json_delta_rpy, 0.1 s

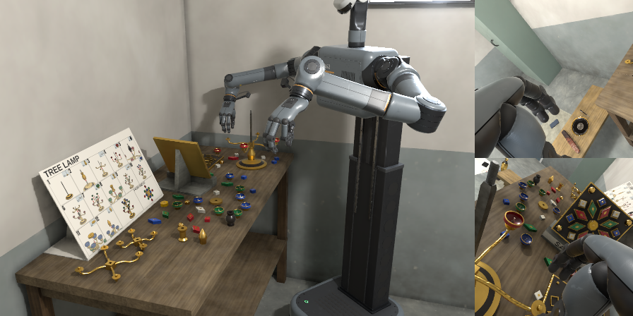R 239 -651 192, -2 2 -100, 79 62 0, 58, tips 17 9 123, 27 84 124, 6 84 124, -13 40 66. L 620 294 426, 3 -1 -100, -96 -27 -2, 58, tips 17 -10 123, 27 -84 124, 6 -84 124, -13 -40 66. Base. Camera 1325 1244 810, -48 -81 -34, -86 52 -2

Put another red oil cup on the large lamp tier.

{"right": {"position": {"x": -1.1, "y": -10.4, "z": -4.6}, "rotation": {"roll": -0.1, "pitch": 0.0, "yaw": -4.0}}, "left": {"grip": 0.61}}
